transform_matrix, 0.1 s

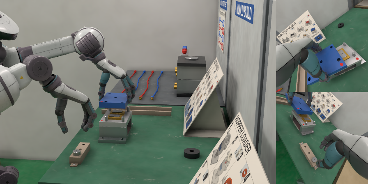R 542 -505 930, 1 1 -100, 96 26 1, 49, tips 21 23 153, 34 92 154, 9 92 155. L 705 -192 944, 0 0 -100, -97 25 0, 104, tips 21 3 154, 34 -121 155, 9 -121 155. Camera 597 -1798 1381, 12 96 -25, 99 -13 -1
right matrix: -0.263 0.965 0.005 0.542 0.965 0.263 0.006 -0.505 0.004 0.007 -1.000 0.930; gripper: 0.049; thumb: 0.021 0.023 0.153; index: 0.034 0.092 0.154; middle: 0.009 0.092 0.155
left matrix: -0.254 -0.967 0.003 0.705 -0.967 0.254 0.005 -0.192 -0.006 -0.002 -1.000 0.944; gripper: 0.104; thumb: 0.021 0.003 0.154; index: 0.034 -0.121 0.155; middle: 0.009 -0.121 0.155

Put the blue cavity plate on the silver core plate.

right matrix: -0.263 0.965 0.007 0.541 0.965 0.263 0.008 -0.506 0.006 0.009 -1.000 0.930; middle: 0.009 0.092 0.154
left matrix: -0.255 -0.967 0.008 0.702 -0.967 0.255 0.001 -0.235 -0.003 -0.007 -1.000 0.948; gripper: 0.089; thumb: 0.021 -0.028 0.155; index: 0.033 -0.105 0.157; middle: 0.008 -0.106 0.155
